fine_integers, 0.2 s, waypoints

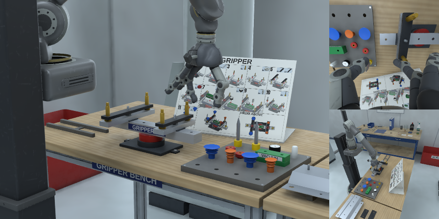R 520 -199 184, 0 3 -100, 10 99 3, 67, tips 0 -54 176, 30 120 161, 0 36 178, -30 125 157. Base. Camera -924 -1084 555, 79 57 -24, 58 -81 -1
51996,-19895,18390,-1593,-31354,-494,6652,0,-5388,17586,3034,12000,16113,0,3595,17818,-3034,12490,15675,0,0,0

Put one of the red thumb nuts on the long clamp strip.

52599,-24577,16316,-1820,-31346,-489,5298,0,-4193,17585,3034,12430,15703,0,3235,17818,-3034,12480,15684,1,-1,1
